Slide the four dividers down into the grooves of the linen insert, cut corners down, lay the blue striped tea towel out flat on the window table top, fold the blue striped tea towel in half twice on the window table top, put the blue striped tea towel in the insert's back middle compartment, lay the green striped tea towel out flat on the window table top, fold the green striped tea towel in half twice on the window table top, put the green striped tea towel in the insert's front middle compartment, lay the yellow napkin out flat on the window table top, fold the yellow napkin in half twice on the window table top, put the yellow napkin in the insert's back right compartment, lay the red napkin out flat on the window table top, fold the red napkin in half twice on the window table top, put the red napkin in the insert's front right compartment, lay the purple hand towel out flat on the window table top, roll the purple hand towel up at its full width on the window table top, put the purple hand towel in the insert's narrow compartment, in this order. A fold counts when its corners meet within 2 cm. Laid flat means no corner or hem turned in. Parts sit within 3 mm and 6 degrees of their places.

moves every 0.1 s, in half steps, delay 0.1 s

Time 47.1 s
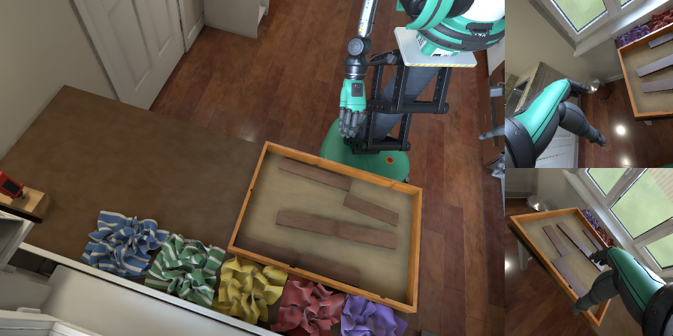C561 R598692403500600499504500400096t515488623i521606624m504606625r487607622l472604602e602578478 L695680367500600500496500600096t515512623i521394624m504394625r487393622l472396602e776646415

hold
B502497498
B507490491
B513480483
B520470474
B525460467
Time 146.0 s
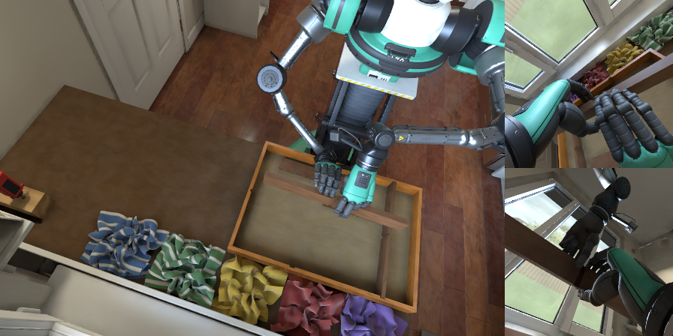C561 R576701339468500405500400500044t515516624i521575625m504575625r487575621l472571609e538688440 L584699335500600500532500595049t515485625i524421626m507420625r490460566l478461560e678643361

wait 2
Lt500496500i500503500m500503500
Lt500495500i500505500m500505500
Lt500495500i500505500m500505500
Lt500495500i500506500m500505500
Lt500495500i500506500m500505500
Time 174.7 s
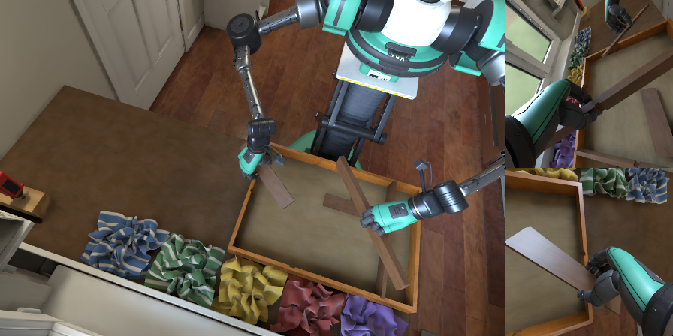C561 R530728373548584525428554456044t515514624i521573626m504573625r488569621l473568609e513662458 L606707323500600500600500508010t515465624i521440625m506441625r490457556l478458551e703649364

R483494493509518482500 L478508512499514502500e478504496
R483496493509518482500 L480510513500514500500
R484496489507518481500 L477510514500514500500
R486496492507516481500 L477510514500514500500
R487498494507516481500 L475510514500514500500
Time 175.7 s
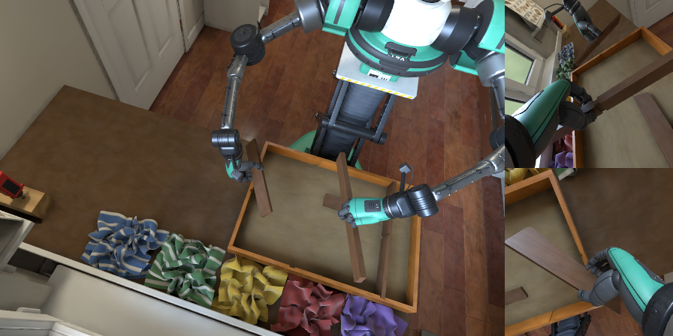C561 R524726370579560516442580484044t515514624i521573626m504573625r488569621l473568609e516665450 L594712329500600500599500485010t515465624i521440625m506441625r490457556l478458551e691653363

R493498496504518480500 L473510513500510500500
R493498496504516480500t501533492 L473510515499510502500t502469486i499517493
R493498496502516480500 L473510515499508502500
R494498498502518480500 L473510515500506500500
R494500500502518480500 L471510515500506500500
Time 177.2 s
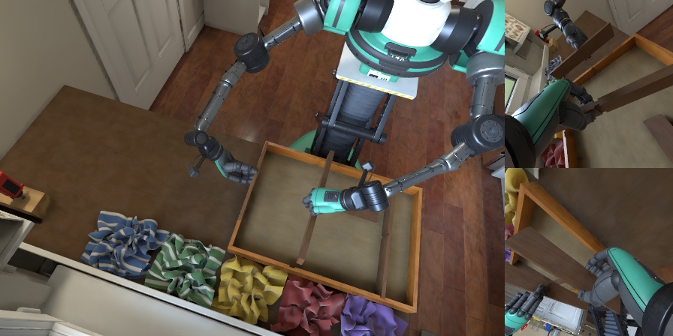C561 R522724366596508475492600501044t513514624i521573626m504573625r487570622l473568609e520671449 L571722340500600500595500469010t513465624i523441625m507439625r490457556l478458551e668658366

R502500501499508489500 L486504506500502500500t505470486
R500500500498506491500 L488500505
hold
hold
hold
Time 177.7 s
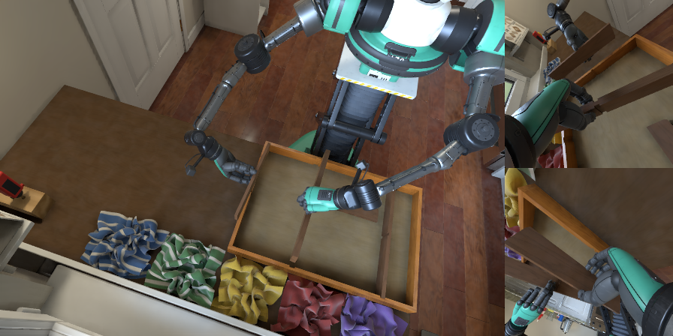C561 R522724365595500469500600500044t513514624i521573626m504573625r487570622l473568609e520673450 L568723341500600500595500468010t513465624i523441625m507439625r490457556l478458551e664659368

L502506501502498501500
L502516501504496501500
Rt503533492i500481495m501488496 L501526502506494500500
L501530502508494500500
L502534501510492501500
L502532501508492500500t506470486
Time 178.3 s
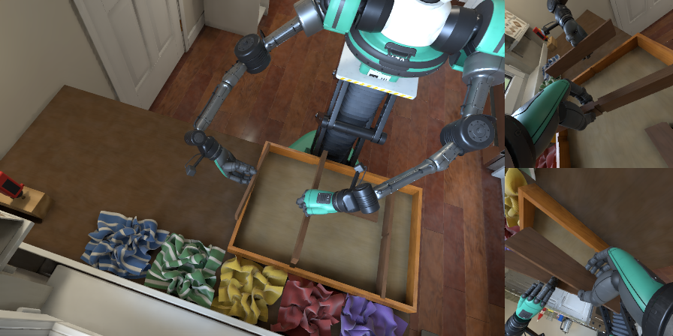C561 R523724365595500469500600500044t514514624i521573626m504573625r488570622l473568609e520673450 L569728342500600505596502472010t513465624i523440625m507439625r490457556l478458551e662662369

L501526502506494500500
L501518502504496499500
L502510501
hold
hold
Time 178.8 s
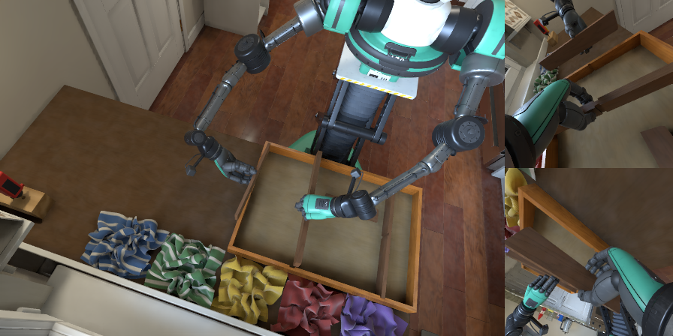C561 R523724365595500469500600500044t514514624i521573626m504573625r488570622l473568609e520673450 L569734342500600510597503476010t514465624i523440625m507440625r490457556l478458551e660665371

hold
hold
L500496500
hold
L500496500
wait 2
R502498501 L500496500
R502496501
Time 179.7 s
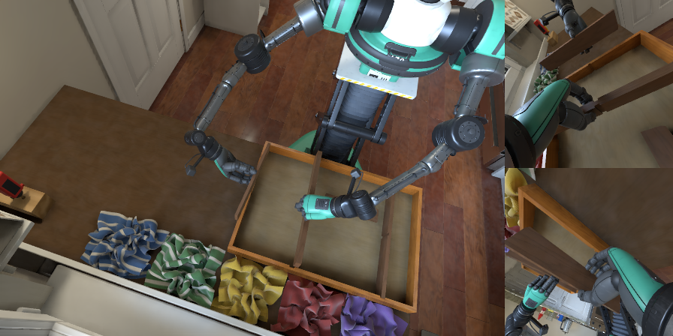C561 R522724365595500469500600500044t514514624i521573626m504573625r488570622l473568609e520673450 L569734342500600510597503476010t514465624i523440625m507440625r490457556l478458551e660665371

Rt504532492r500499500e491508510 L500496500e508504488
Re487516515 Le516510482
R500500500e485524517 L502498501e519518476
Re484524518 Le519518476
Re482526518 Lt507470486m498515493e519524476
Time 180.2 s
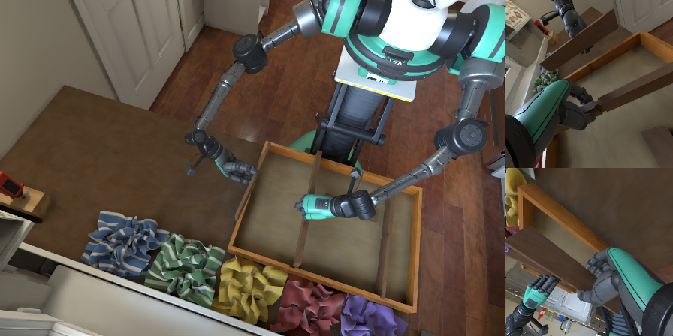C561 R523724365595500469499600500044t515514624i521573626m504573625r488569622l473568609e518676453 L569734342500600510597503476010t514465624i523440625m507440625r490457556l478458551e662667369

Re482528518 Le520526474
Re482528518 Le518524474
Re483528516 Le515524475
Re484528514 Lt504469486m500512494e515526475
Re484526512 Le513526477
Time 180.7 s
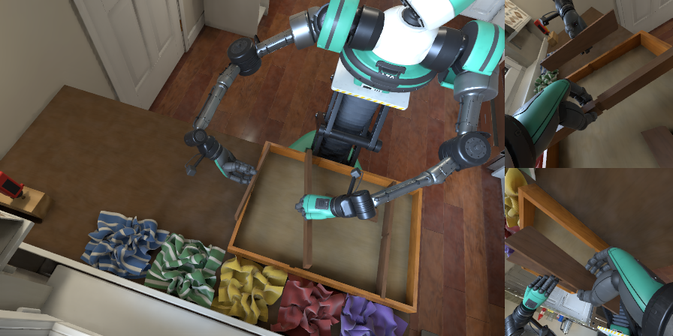C561 R523724365595501469499600500044t515514624i521573626m504573625r488569622l473568609e513684458 L569734342500600510597503476010t517465624i522440625m505441625r490457556l478458551e668675361

Rt502533492e487524509 L500498500e510524480
R500498500e490520507 L500498500502500501500e507520483
Re492516506 Le506516487
Re495512505 Lt503469486e503512490
R501500502 L499500502
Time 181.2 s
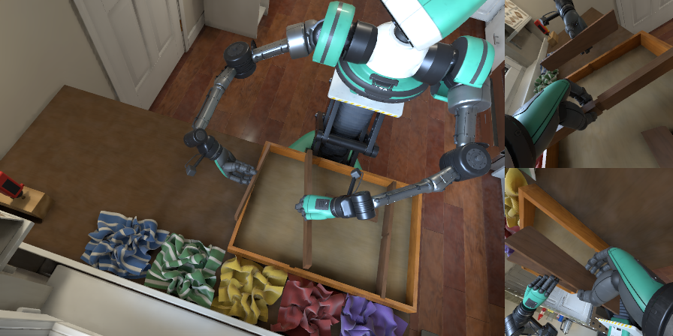C561 R523724365595501469499600500044t515514624i521573626m504573625r488569622l473568609e511689459 L569734342499599510597503476010t516465624i522440625m505441625r490457556l478458551e670679357

L501500502
hold
R500500500 L502500501t502470486
Rt501532492
hold
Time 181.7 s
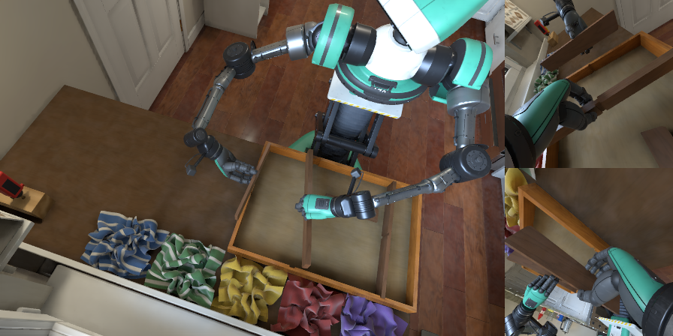C561 R523724365595500469500600500044t515514624i521573626m504573625r488569622l473568609e510689460 L569734342499599510597503476010t516465624i522440625m505441625r490457556l478458551e671680357

Lt502472488i499516494m501511495
Lt502473488i499515494
Lt501474489m500510495
Lt501475490i498513495
Lt503476490
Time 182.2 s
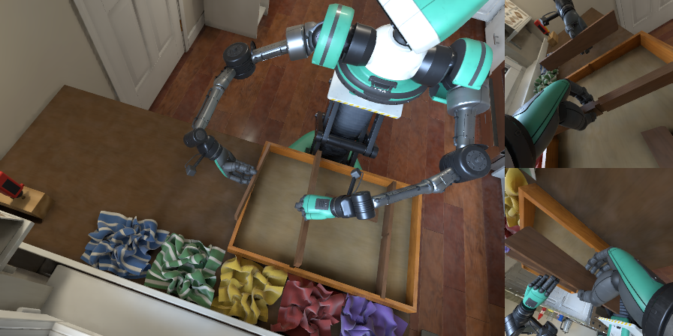C561 R523724365595500469500600500044t514514624i521573626m504573625r488570622l473568609e510690460 L569734342499599510597503476010t514465624i524440625m507439625r490457556l478458551e670680357

Li498512496
hold
Li497512495
hold
hold
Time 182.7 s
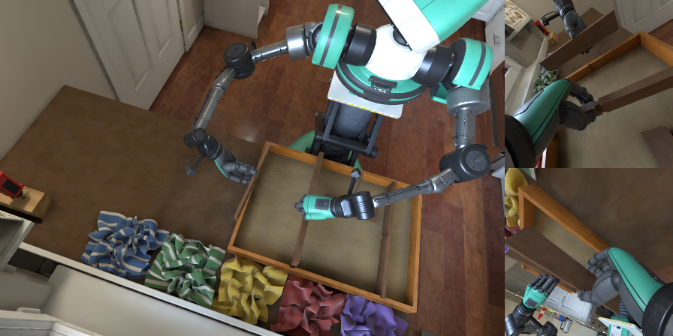C561 R523724365595500469500600500044t514514624i521573626m504573625r488570622l473568609e510690460 L569734342499599510597503476010t514465624i524440625m507439625r490457556l478458551e670680357

hold
Lt504475489i498514495m499513494
hold
hold
hold
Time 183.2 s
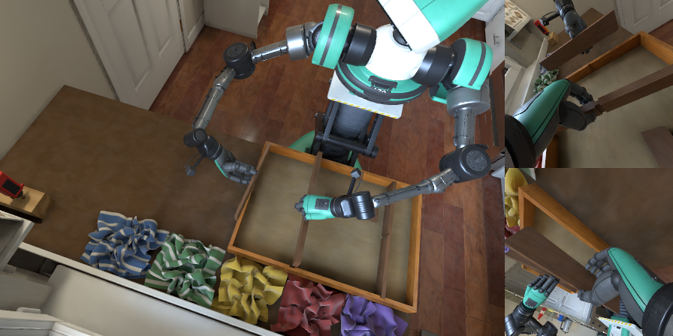C561 R523724365595500469500600500044t514514624i521573626m504573625r488570622l473568609e510690460 L569734342499599510597503476010t514465624i524440625m506439625r490457556l478458551e670680357

hold
hold
Lt505474489
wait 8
L500496500
L500496500500502500500
L501496502t506475489
L501496502
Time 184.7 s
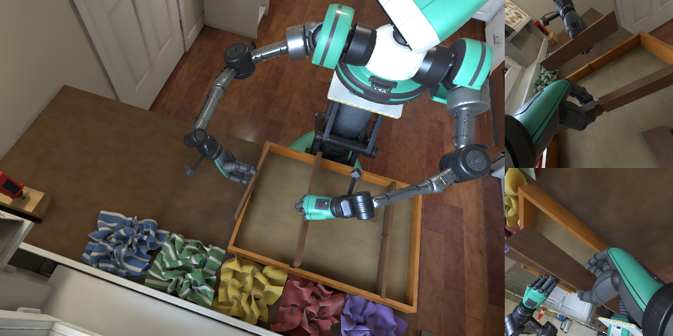C561 R523724365595500469500600500044t514514624i521573626m504573625r488570622l473568609e510690459 L569734342499599510597503476010t514465624i524440625m506439625r490457556l478458551e670680357

L502496501502500501500
L502498501502502501500
L499498502
hold
Lt505473489i497515494
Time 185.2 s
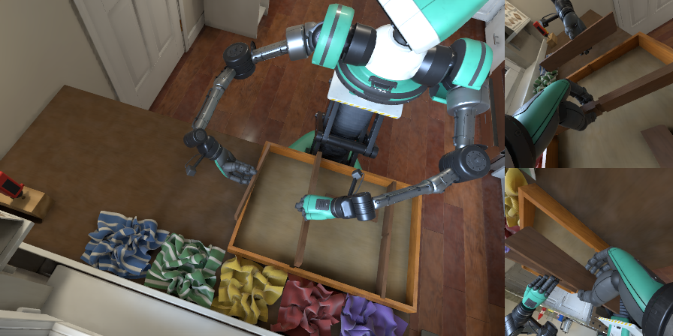C561 R523724365595500469500600500044t514514624i521573626m504573625r488570622l473568609e510690459 L569734342499599511597503475010t515465624i524440625m506439625r490457556l478458551e670680357

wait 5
L502496501
Lt506474489i498514494
L500496500500502500500
hold
L499496502500502500500
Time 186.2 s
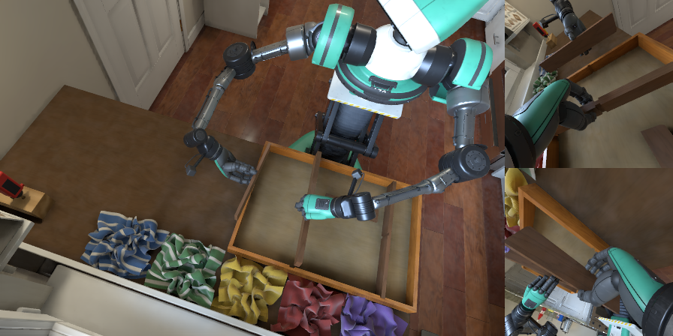C561 R523724365595500469500600500044t514514624i521573626m504573625r488570622l473568609e510690459 L569733342499599511596503474010t515465624i523440625m506440625r490457556l478458551e670680357

L502496501500502500500
L502494501
L500496500500502500500t503473488i498516494m500510495
L500496500
L500496500500502500500t502473488
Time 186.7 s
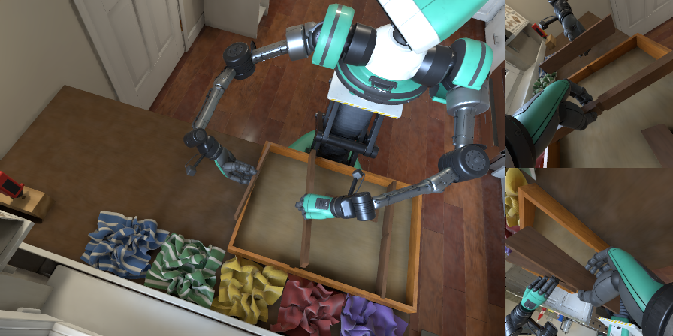C561 R523724365595500469500600500044t514514624i521573626m504573625r488570622l473568609e510690459 L569733342500599511596503472010t516465624i523440625m507441624r490457556l478458551e670680357

L502496501
Lt502473489
Li498515494
hold
hold
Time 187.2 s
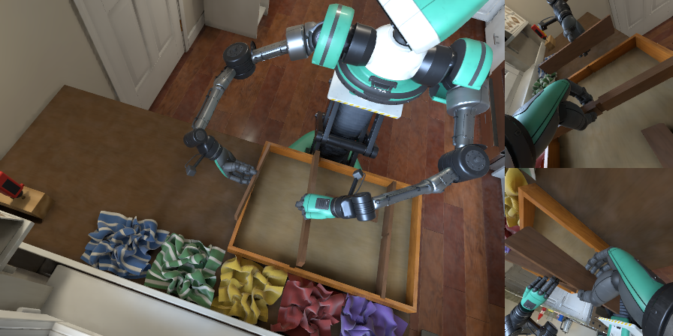C561 R523724365595500469500600500044t514514624i521573626m504573625r488570622l473568609e510690459 L569732342500599511596503472010t516465624i523440625m507440625r490457556l478458551e669680357

hold
Lt503474489
L501498502502502501500
hold
L499498502500502500500
hold
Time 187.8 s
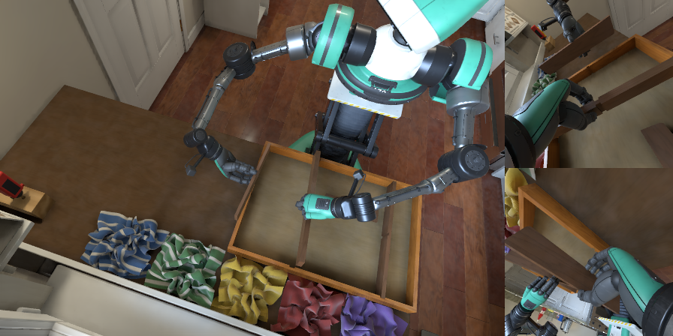C561 R523724365595500469500600500044t514514624i521573626m504573625r488570622l473568609e510690459 L569733342499599511596504471010t516465624i523440625m507440624r490457556l478458551e669680357

L500498500500502500500
L502498501
L502498501500502500500
L502498501500504500500
hold
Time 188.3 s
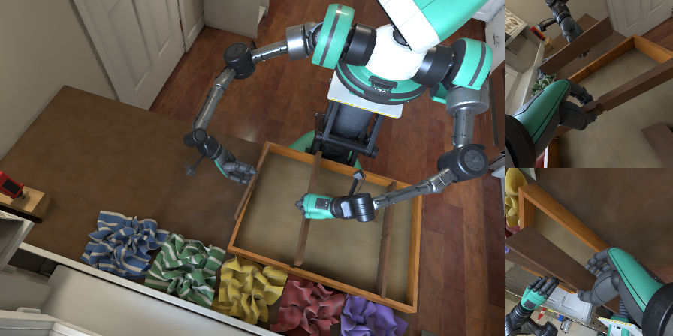C561 R523724365595500469500600500044t514514624i521573626m504573625r488570622l473568609e510690459 L569733342500599511595504470010t516465624i523440625m507440625r490457556l478458551e669680357

L500498500500502500500
L500498500500502500500
hold
L500496500500502500500
L499496502500502500500
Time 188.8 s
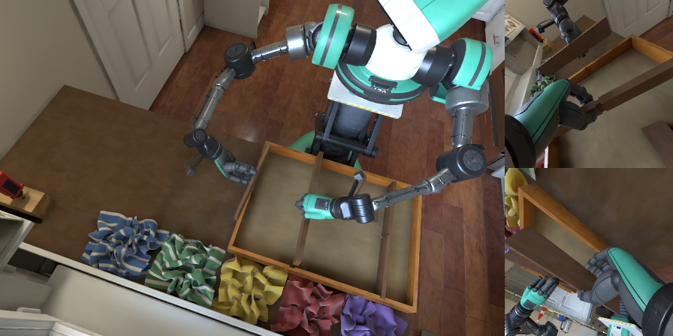C561 R523724365595500469500600500044t514514624i521573626m504573625r488570622l473568609e510690459 L569733342500599511594504467010t516465624i523440625m507440624r490457556l478458551e668680357

L499496502500502500500
L501498502500502500500
L502498501500502500500
hold
Lt502474489i498514495m498510496
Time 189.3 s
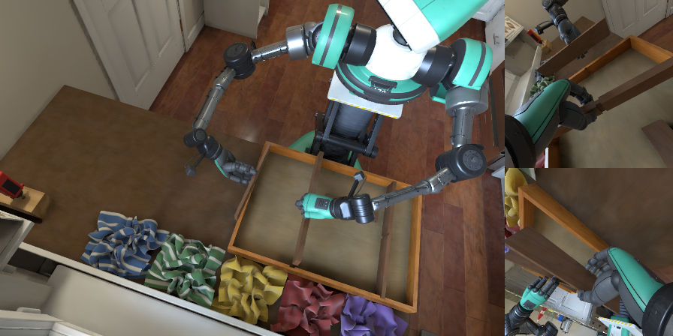C561 R523724365595500469500600500044t514514624i521573626m504573625r488570622l473568609e510690459 L569732342500599511594504466010t516465624i523440625m507440624r490457556l478458551e668680357

hold
hold
hold
hold
hold
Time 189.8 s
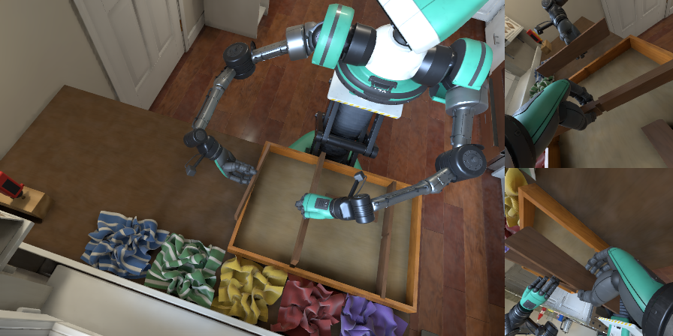C561 R523724365595500469500600500044t514514624i521573626m504573625r488570622l473568609e510690459 L569732342500599511594504466010t515465624i524440625m505440625r490457556l478458551e668680357

hold
Lt503475490
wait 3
L500496500
hold
hold
L500498500
L500498500500498500500
hold
hold
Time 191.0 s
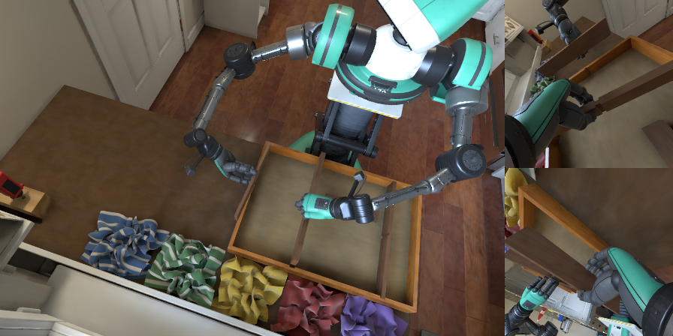C561 R523724365595500469500600500044t514514624i521573626m504573625r488570622l473568609e510690459 L569732342500599511594504466010t515465624i524440625m505440625r490457556l478458551e668680357

hold
hold
hold
L502498501500498500500
hold
hold
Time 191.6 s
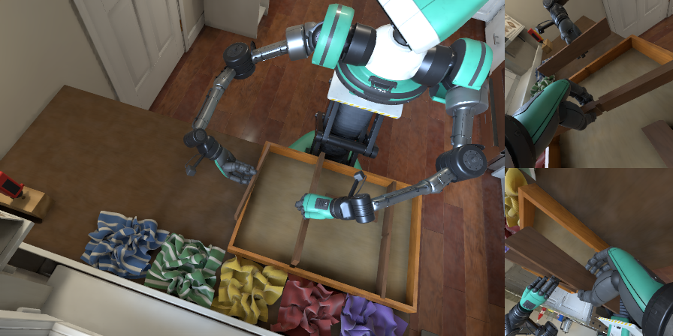C561 R523724365595500469500600500044t514514624i521573626m504573625r488570622l473568609e510690459 L569732342500599511594504467010t515465624i524440625m505440625r490457556l478458551e668680357

hold
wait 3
Rt502532493i499480494r501498500
hold
hold
hold
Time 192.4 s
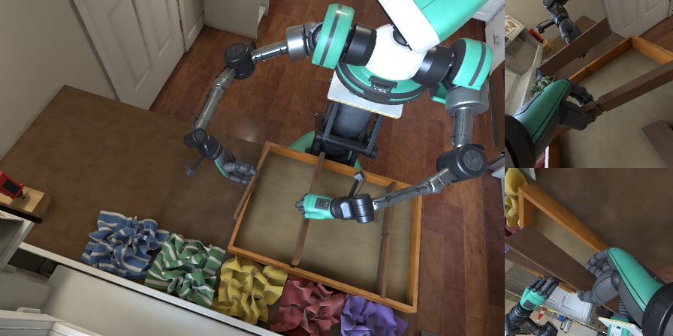C561 R523724365595500469500600500044t514514624i521573625m504573625r488569622l473568609e510690459 L569732342500599511594504467010t515465624i524440625m505440625r490457556l478458551e668680357

Rt502534492r500498500
hold
L499500502
hold
L499498502500498500500
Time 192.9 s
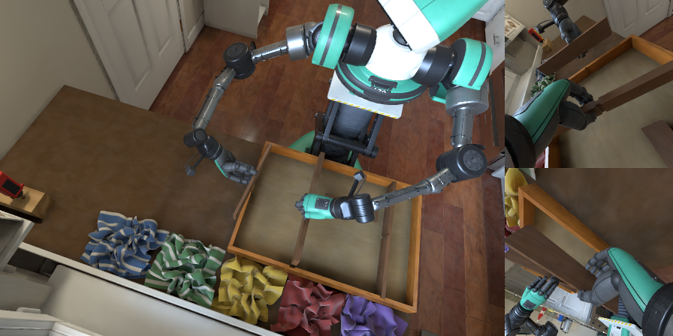C561 R523724365595500469500600500044t514514624i521573625m504572625r488569622l473568609e510690459 L569733342500599511594504467010t515465624i524440625m505440625r490457556l478458551e668680357

hold
L502498501
hold
L502498501502498501500
L502498501
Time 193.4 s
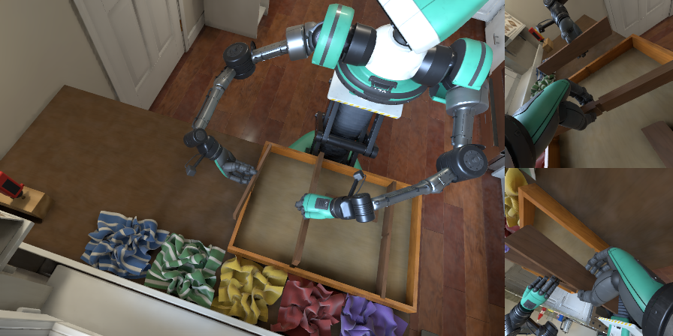C561 R523724365595500469500600500044t514514624i521573625m504572625r488569622l473568609e510690459 L569733342500599511595504468010t515465624i524440625m505440625r490457556l478458551e669681357

hold
L500498500
L500498500
hold
hold
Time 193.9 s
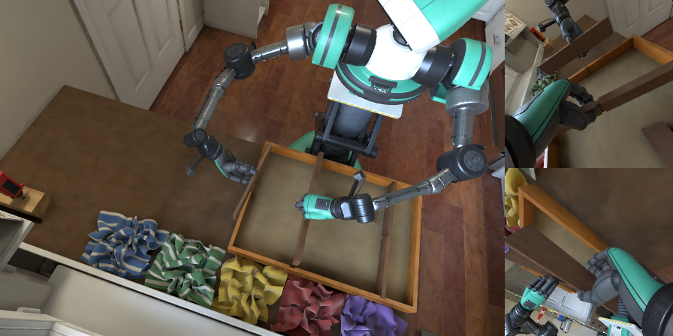C561 R523724365595500469500600500044t514514624i521573625m504572625r488569622l473568609e510690459 L569733342499599511595504469010t515465624i524440625m505440625r490457556l478458551e669681357

hold
hold
Rr500497499 Lt502476490i497514494m501510496
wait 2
Lt503475489i498515494m499510496
hold
